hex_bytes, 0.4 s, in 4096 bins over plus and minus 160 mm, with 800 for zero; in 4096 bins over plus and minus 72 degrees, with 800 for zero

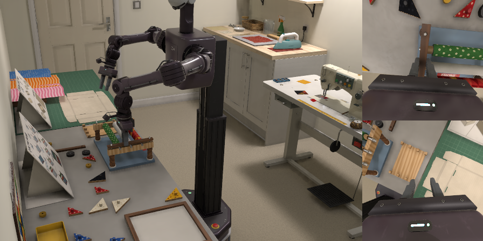R -448 785 2221, -26 91 -34, -79 0 61, 40. L -254 863 1673, 0 100 0, -41 0 91, 17. Base. Camera 997, 1 41 91, 100 -1 0

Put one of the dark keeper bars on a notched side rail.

7FE7FE7FD800800800A357FD7F5836800800800FFF800800800
